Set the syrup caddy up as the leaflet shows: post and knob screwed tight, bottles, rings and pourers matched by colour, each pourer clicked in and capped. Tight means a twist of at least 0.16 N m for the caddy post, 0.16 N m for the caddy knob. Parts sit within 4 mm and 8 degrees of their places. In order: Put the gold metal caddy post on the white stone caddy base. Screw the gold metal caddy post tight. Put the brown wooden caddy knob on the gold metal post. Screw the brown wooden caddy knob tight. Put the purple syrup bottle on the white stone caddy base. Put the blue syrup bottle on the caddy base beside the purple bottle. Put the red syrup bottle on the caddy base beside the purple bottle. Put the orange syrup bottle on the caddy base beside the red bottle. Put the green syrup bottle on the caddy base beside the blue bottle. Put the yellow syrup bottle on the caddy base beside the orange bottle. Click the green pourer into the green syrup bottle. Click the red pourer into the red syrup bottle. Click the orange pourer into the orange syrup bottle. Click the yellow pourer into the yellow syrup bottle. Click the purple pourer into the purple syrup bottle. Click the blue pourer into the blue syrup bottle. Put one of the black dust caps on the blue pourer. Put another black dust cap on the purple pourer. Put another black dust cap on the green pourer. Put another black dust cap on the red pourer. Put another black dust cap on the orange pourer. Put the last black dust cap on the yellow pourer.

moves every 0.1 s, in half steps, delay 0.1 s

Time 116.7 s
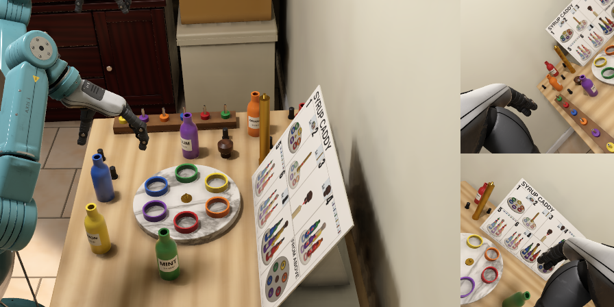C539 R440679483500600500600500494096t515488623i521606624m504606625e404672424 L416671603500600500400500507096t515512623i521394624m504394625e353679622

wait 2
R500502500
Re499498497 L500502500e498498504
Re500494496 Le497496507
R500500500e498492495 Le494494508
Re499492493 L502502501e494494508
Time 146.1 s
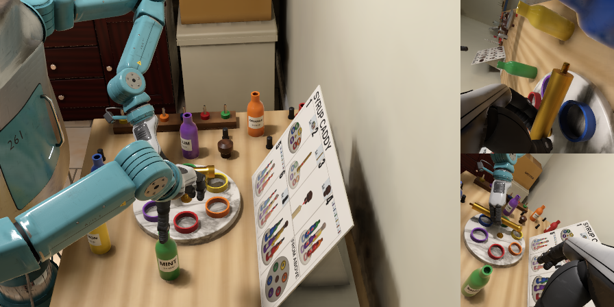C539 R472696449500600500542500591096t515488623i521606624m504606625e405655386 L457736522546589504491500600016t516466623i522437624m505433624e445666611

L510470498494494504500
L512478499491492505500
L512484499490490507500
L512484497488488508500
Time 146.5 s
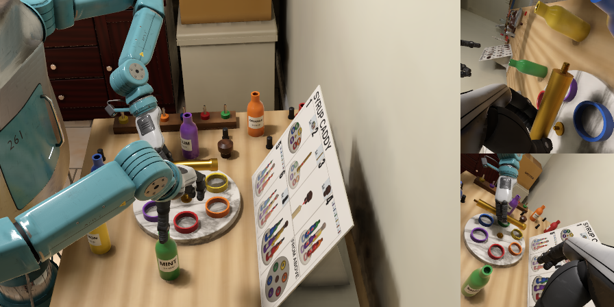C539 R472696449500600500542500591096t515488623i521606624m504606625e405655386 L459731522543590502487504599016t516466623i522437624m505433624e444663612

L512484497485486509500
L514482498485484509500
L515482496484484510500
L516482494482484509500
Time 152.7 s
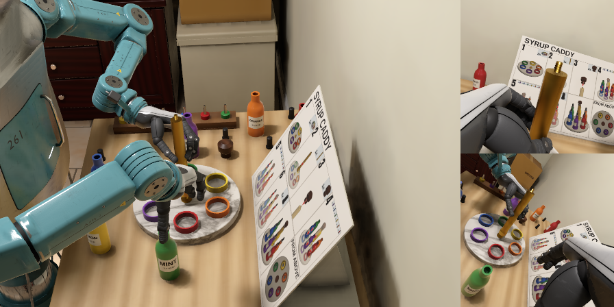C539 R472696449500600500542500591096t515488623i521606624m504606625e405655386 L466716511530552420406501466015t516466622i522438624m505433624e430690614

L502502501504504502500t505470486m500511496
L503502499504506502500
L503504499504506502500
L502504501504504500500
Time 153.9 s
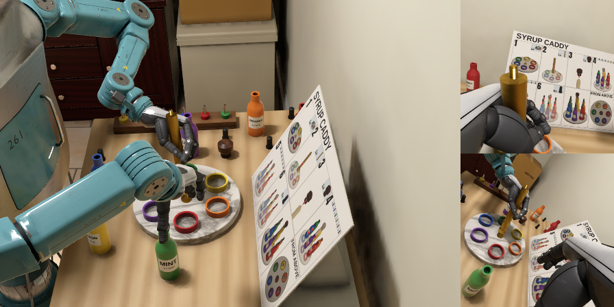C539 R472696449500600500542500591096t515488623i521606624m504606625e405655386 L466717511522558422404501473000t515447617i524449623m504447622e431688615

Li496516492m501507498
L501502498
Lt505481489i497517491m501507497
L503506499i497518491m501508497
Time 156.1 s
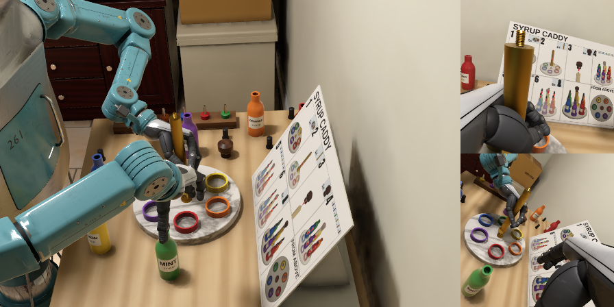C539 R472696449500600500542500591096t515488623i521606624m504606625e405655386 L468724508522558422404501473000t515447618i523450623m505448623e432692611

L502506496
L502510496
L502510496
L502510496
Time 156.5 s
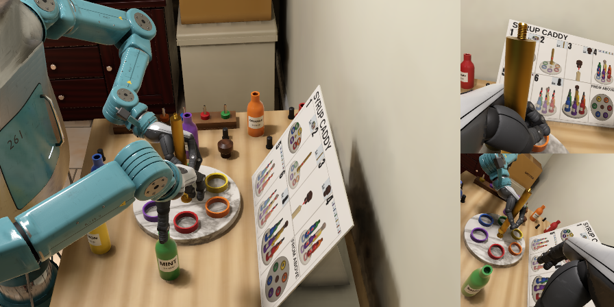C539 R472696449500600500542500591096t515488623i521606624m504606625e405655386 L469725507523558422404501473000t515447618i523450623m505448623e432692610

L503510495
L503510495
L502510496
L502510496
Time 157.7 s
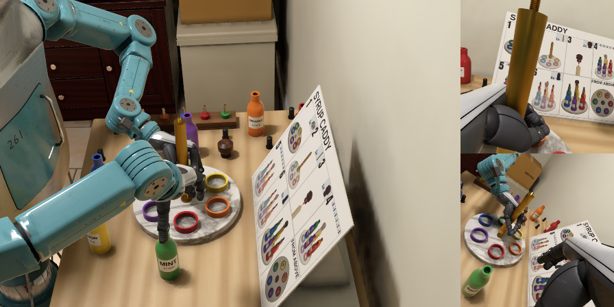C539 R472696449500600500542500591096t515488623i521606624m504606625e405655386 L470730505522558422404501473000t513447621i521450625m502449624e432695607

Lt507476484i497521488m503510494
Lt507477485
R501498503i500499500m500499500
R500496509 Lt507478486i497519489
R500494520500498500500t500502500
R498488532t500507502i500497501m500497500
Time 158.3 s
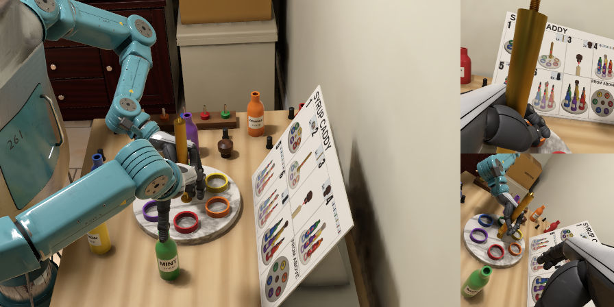C539 R472695449500600500542500591096t515488623i521604624m504606625e405654386 L470730505522558422404501473000t513444619i521453623m502450624e432695607

R498482547500498500500t500501500i500495501m500498500
R497476563500498500500t500504501m500495500
R498474572500496500500t500506500i500494500m500495500
R496476575i500495500m500495500 Lm503509495
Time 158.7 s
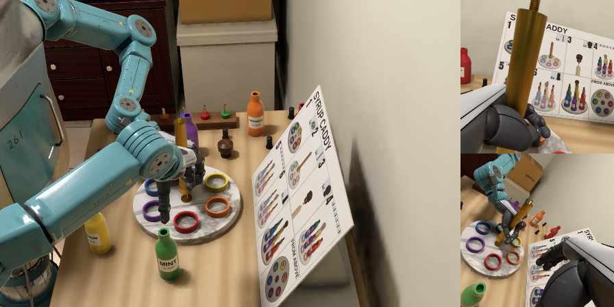C539 R471691461500600500541500591093t515493624i521599625m504602625e412652392 L470730505522558422404501473000t513444619i521453623m502451623e432695607

R496478575500498500500t500505500i500495500m500495500
R494478574500496500500t500505500i500495500m500495500e533478539
R494480574500496500500t500505500i500495500m500495500 Lt506479487m502510495
R492484575t500505500i500495500m500495500
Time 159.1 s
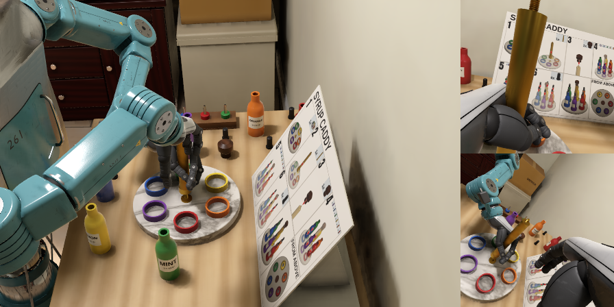C539 R471687475500600500539500592081t515499624i521593625m504596625e418649398 L470730505523558422404501473000t514444619i522453623m503450624e432695607

R492490574500496500500t500505500i500495500m500495500
R494490574t500505500m500495500
R492494574501496498500t500505500i500496500m500495500 Lm501510494
R491500571m500495500e525488547
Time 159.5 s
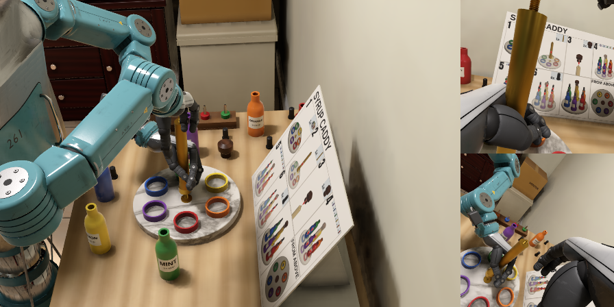C539 R469684491500600499536501593068t515505624i521587625m504590625e424646408 L470730505522558422404501473000t514443619i522453623m504450624e432695607

R492504569502498501500t500504500i500496500m500495500
R493504567502498501500t500505500m500499500 Li497518490
R493504563500496500500t500513499i500491499m500496499
R492504556t500501500i500499500m500499500
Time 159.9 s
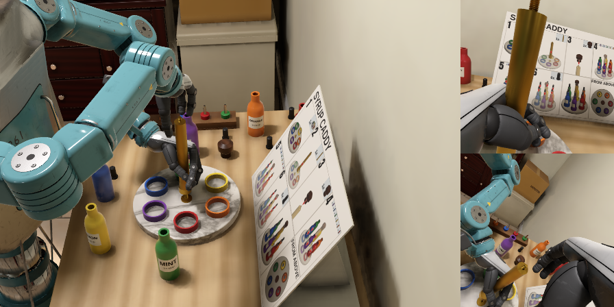C539 R468684506500600500535500594059t515510624i521583625m504585625e430645418 L470730505522558422404501473000t513443619i521453623m502452623e432695607

R493504543501498498500t500505500i500496500m500496500
R496502529t500496500i500502500m500498500
R497500516i500501500m500498500
R499500506
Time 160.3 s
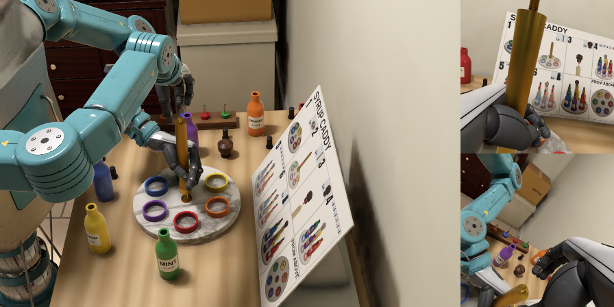C539 R467685515500600500533500594050t515516624i521579625m504582625e432644426 L470730505522558422404501473000t513443618i521453623m502452623e432695607

hold
hold
R502506501
R504514502t500501500
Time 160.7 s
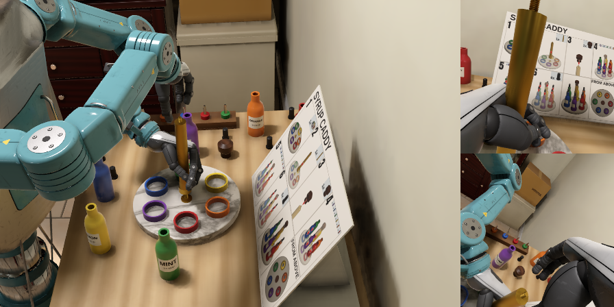C539 R466685516500600500533500594053t515513624i521581625m504581625e432644426 L470730505522558422404501473000t513443618i521453623m502452623e432695607

R504524502t500505500i500497500m500499500e501506503
R506532501t500503500i500498500m500498500
R504532502t500504500i500498500m500499500
R502532501t500509500i500494500m500496500
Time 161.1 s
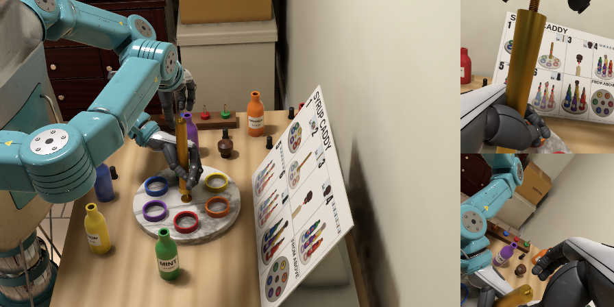C539 R468691516500600500533500594049t515516624i521579625m504580625e433646427 L470730505523558422404501473000t513443618i521453623m502452623e432695607

R502528501t500499500i500499500m500500501
R500526500t500506500i500496500m500497500
R500526500t500498500i500499500
R500526500t500502500i500498500m500499500
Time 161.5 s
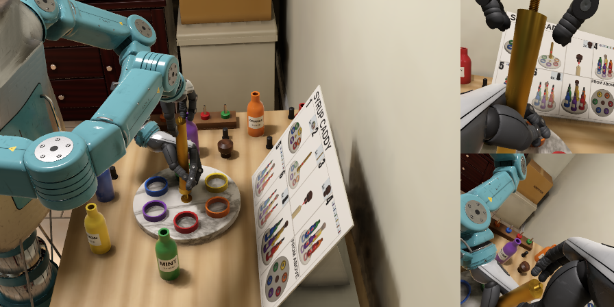C539 R468697517500600500533500594041t515520624i521575625m504578625e433650427 L470730505522558422404501473000t513443618i521453623m502452623e432695607

R500522500t500507499i500494500m500497500
R500516500t500501500i500499500m499500500
Rt500498500i500501500m500498500
R500502500
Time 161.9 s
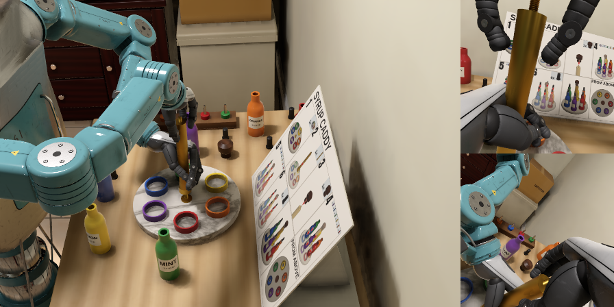C539 R468701517500600500533500594035t515523624i521572625m504576625e433652427 L470730505522558422404501473000t513443618i521453623m502452623e432695607

hold
hold
R498500499t500502500i500497500m500497500
Rt500503500i500498500m500499500
R498500499t501515497i500490498m500495498
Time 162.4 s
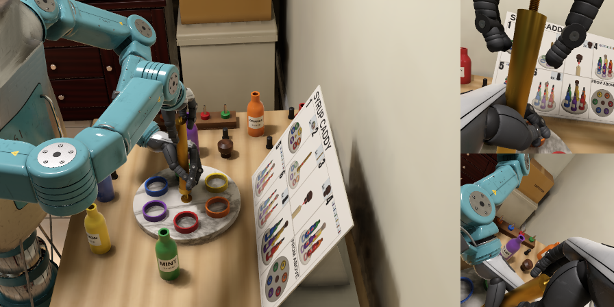C539 R467701516500600500533500594037t515521624i521573625m504573625e433653427 L470730505522558422404501473000t513443618i521453623m502452623e432695607

Rt500503500i500496500m500496500
Rt500502501i500496501m500496501
Rt499494501i500499501m500497501
Rt500504499i500497499
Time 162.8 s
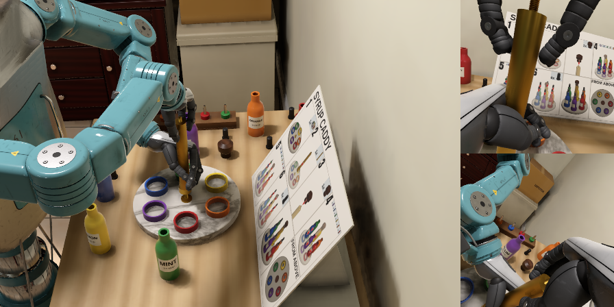C539 R467701516500600500533500594027t515526624i521568626m504569625e433653426 L470730505522558422404501473000t513443618i521453623m502452623e432695607

Rt501519495i500488496m500494498
Rt500502500i500498500m500499500
Rt501505499i500494499m500497499
Rt501505498i499493498
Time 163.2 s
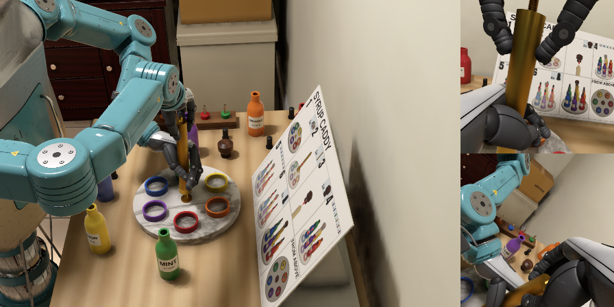C539 R467701516500600500533500594020t515530623i521565625m504566625e433653426 L470730505522558422404501473000t513443618i521453623m502452623e432695607

Rt501509498i500492498m500497499
Rt502519494i499487496m500495498
Rt503528489i499481493m500492497
Rt503528488i499480492m500492497
Rt504530487i499478491m500489496
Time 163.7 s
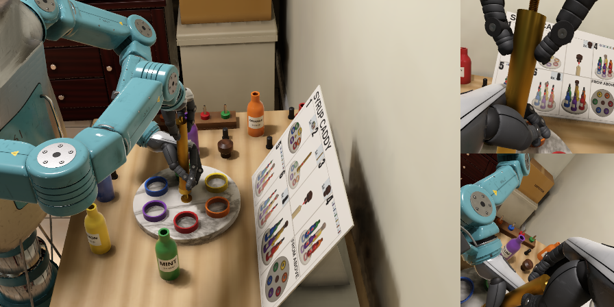C539 R467701516500600500533500594017t515532623i521563625m504564624e433653426 L470730505522558422404501473000t513443618i521453623m502452623e432695607

Rt504527489i499479492m500490497
Rt503522492i499482494m501492498
hold
Lt506484490i498515492m502505497
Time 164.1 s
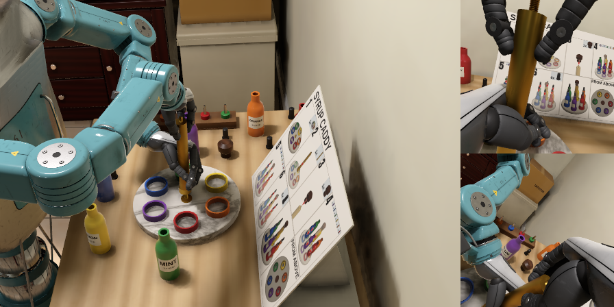C539 R467701516500600500533500594016t515531623i521562625m504563625e433653426 L470730505522558422404501473000t513443618i521453623m502452623e432695607

Lt504503500i499501498m502496500
Lt502524505i501484502m501484502
Lt503527506i500482502m500482502
Lt502529507i500482502m500486501
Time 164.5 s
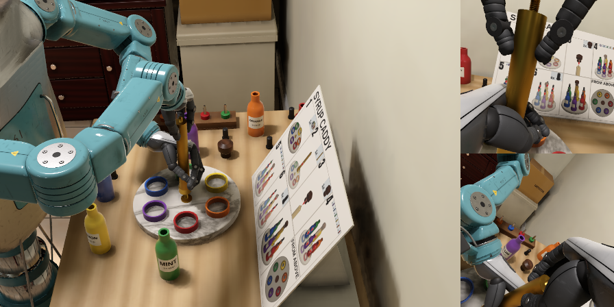C539 R467701516500600500533500594016t515531623i521562625m505563625e433653426 L470730505522558422404501473000t514443616i522450622m503447623e432695607

Lt501532509i500482504m500486503
Lm501493501
hold
Lt500503500
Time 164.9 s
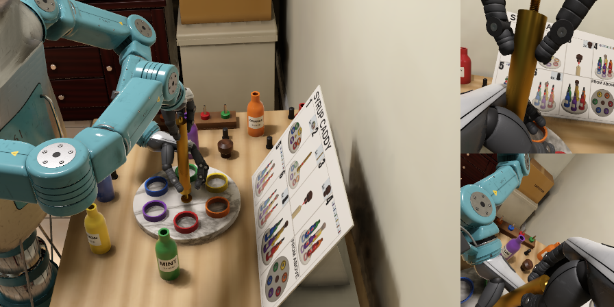C539 R467701516500600500533500594016t515531623i521562625m505563625e433653426 L470730505522558422404501473028t515475625i522432626m504431625e432695607

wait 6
R500500500
R501496498
R499494497
R498492495
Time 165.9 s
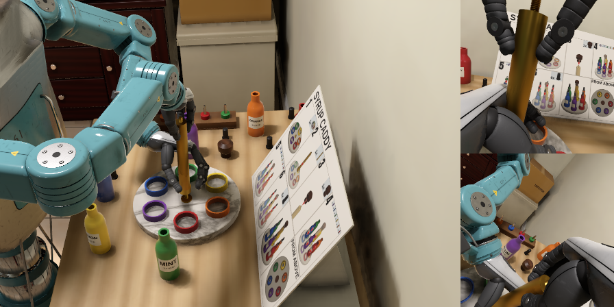C539 R467700516500600500533500594017t515531623i521562625m505563625e433652426 L470730505522558422404501473029t515476624i522431626m504431625e432695607

R497492492t503527489i499481492m500492496
R497494492t504530487i499478491m500490496
R497496492t504533484i499476489m500489495
R496496494t504533485
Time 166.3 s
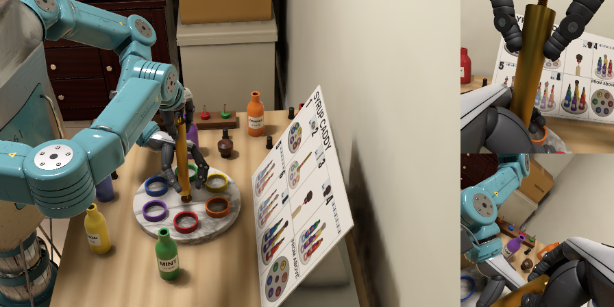C539 R467699515500600500533500594016t515531623i522562625m504563625e432652425 L470730505522558422404501473029t515476624i522431626m504431625e432695607

R496496494t505535484i499475489m501487495
Ri501474489m501488495
R497498497
hold
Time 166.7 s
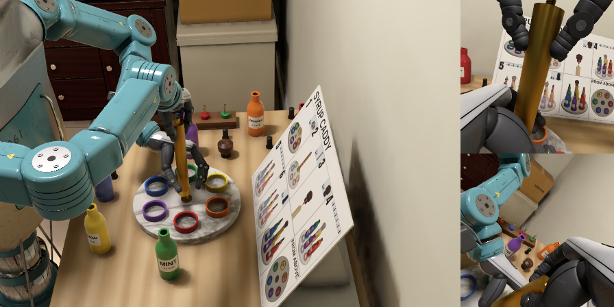C539 R466699514500600500533500594016t516531624i519562625m504562625e432652424 L470730505522558422404501473029t515476624i522431626m504431625e432695607

hold
hold
Lt500505500i500495500m500495500
Lt500510500i500489500m500490500
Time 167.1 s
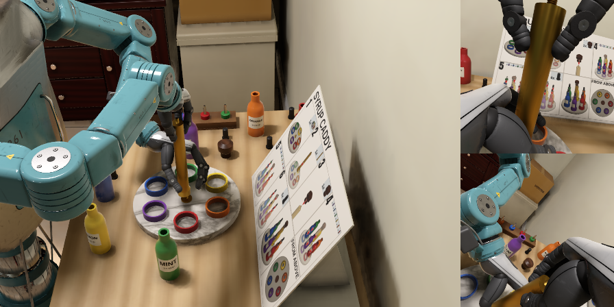C539 R466699513500600500533500594016t516531624i519562625m504562625e432652423 L470730505522558422404501473030t515476624i522431626m504431625e432695607

hold
Rt503535484m501489496
hold
hold
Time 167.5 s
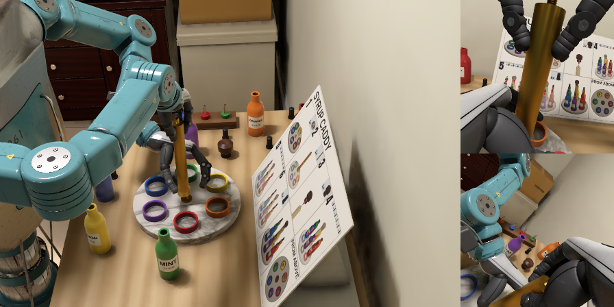C539 R466699513500600500533500594016t516531624i519562625m504562625e432652423 L470730505522558422404501473049t515485624i522421626m504421625e432695607

hold
hold
Le493508501
Re500492500 Le475524502
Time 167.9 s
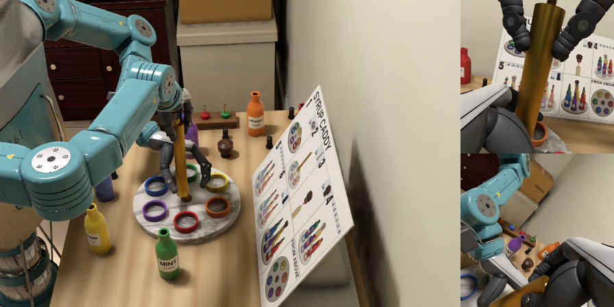C539 R466699513500600500533500594016t515531624i519562625m504562625e432652423 L470730505523558422404501473049t515485624i522421626m504421625e432695607

Le458538500
Le448544498
Le445546495
Le445544490
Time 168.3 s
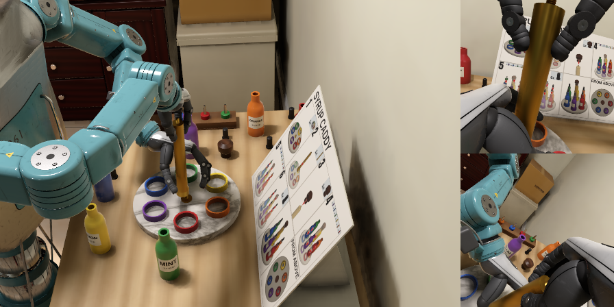C539 R466699513500600500533500594016t515531624i519562625m504562625e432651423 L470730505522558422404501473050t515485624i522421626m504421625e425702607

Le443544485
Le440544481
Le438542476
Le438540471
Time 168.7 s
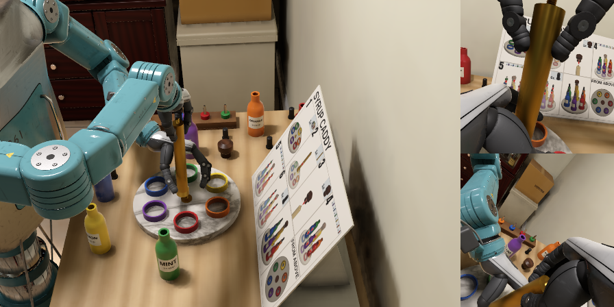C539 R466699513500600500533500594016t515531624i519562625m504562625e432651423 L470730505522558422404501473050t515485624i522421626m504421625e413711605

Rt502535484m501488495 Le437540464
Le435538459
Le436534453
Le436532448
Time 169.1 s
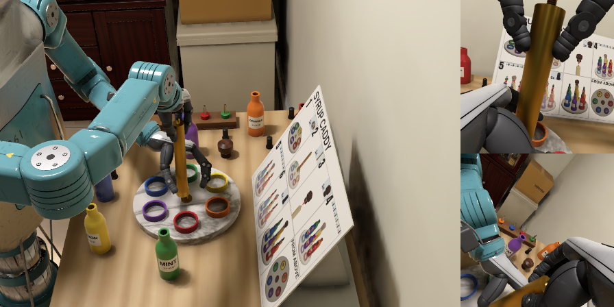C539 R466699513500600500533500594016t514531623i519561625m504562625e432651423 L470730505522558422404501473050t515485624i522421626m504421625e400719598

Le438528443
Le440524439
Lt500505500i499496500m500495500e453516450
L499498502t500510500i499490500m500490500
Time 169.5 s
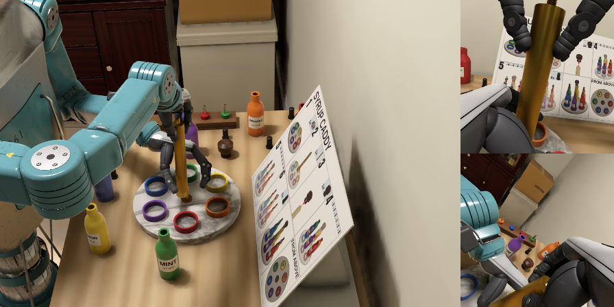C539 R466699513500600500533500594016t513531623i519561625m504563625e432651423 L470730505522558422404501473050t515485624i522420626m504421625e387725586

L498496504t500511500i500490500m500490500
L499498506500502500500m500493500
L499498506500504500500
L498494508500508500500
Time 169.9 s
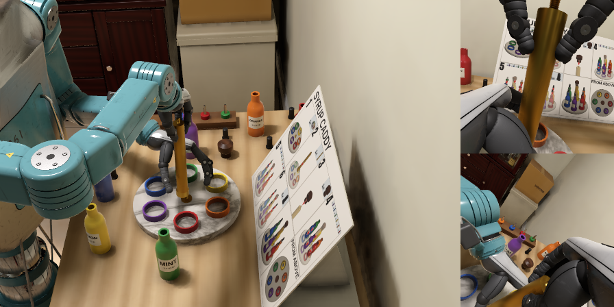C539 R466699513500600500533500594016t513531623i519561625m504563625e432651423 L469729506522558422403501474071t515496625i521410626m504410625e384726584

L497492512500510500500
L497492516500512500500
L497490516500514500500
L499488517500514500500
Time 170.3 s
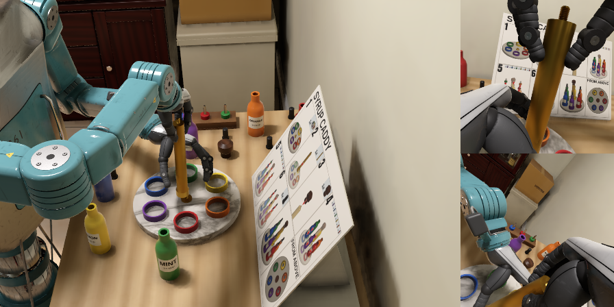C539 R466699513500600500533500594016t513531623i519561625m504563625e432651423 L469728508515558420402501482072t515497624i521410626m504410625e387723591

Rt505535484 L498488519500514500500
L498488519500514500500
L500488520500516500500
L501488522500516500500
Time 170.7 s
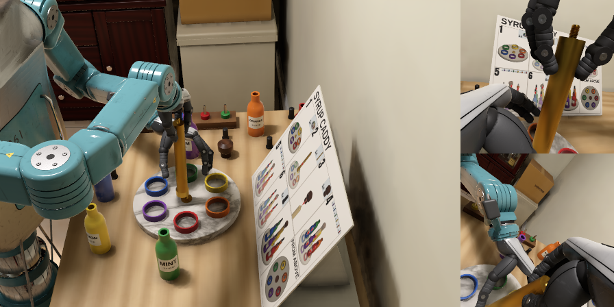C539 R466699513500600500533500594016t513531623i519561625m504563625e432651423 L468725512507558419400501492072t515497624i521410626m504410625e392719601

L502486525498514499500
L502484525500514500500
L505484527500516500500
L509482528500518500500
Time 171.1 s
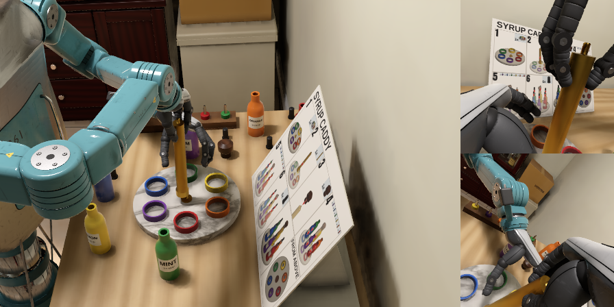C539 R466699513500600500533500594016t513531623i519561625m504563625e432651423 L468722517498558419400501503072t515497624i521410626m504410625e398710612

L510480531500518500500
L508482530500516500500
L508484530503516497500
L508484526507518494500
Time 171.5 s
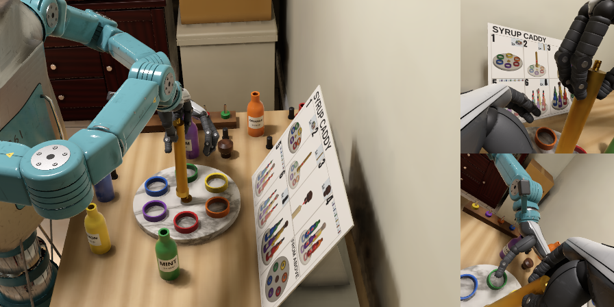C539 R466699513500600500533500594016t513531623i519561625m504563625e432651423 L469719524488559420401502516072t515497624i521410626m504410625e405697623

L509486524508518493500
Rt506535484m500487494 L508490521509516491500
L508492521511516490500
R500498500 L507492519512516488500
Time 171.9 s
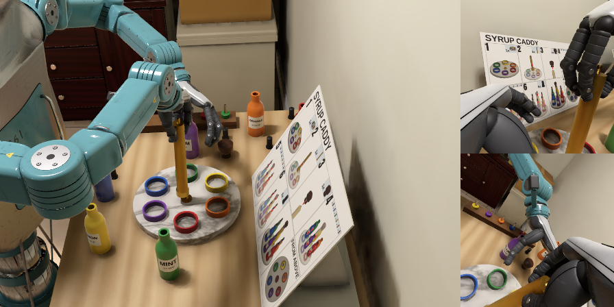C539 R466699513500600500533500594016t514531623i519561625m503562625e432651423 L471716529482564426404506528072t515497624i521410626m504410625e411684628

L507492519511516490500
L507492519511516490500
L506492520510518489500
L506494520510518489500
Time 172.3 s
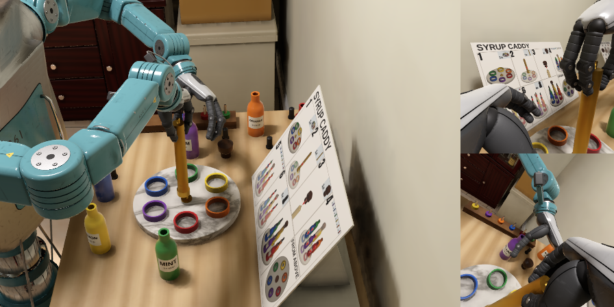C539 R466699513500600500533500594016t514531624i519561625m502562625e432651423 L472715533480572434409511540072t515497624i521410626m504410625e413678630

L506494516509512491500
L504496506506506496500
hold
L500500500
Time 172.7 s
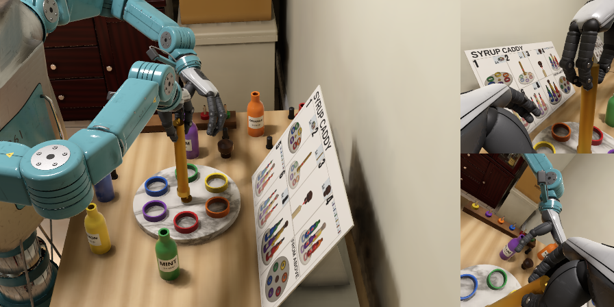C539 R466699513500600500533500594016t514531624i519561625m502562625e432651423 L473714536478576439413513548072t515497624i521410626m504410625e414676630

hold
hold
L503498508504506495500
L504494515509514491500
L506492520510516489500
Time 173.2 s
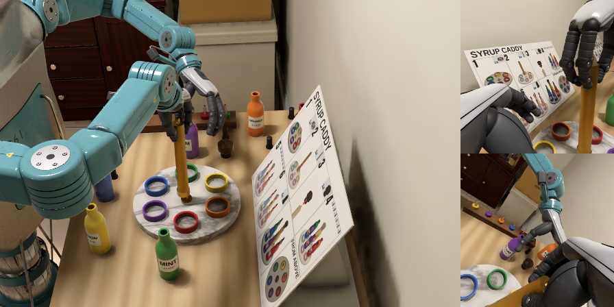C539 R466699513500600500533500594016t514531624i519561625m502562625e432651423 L474714538478578441415514551072t515497624i521410626m504410625e415676630

L506492520511516490500
L505492518511518490500
L505490518511518490500
L505492518511516490500
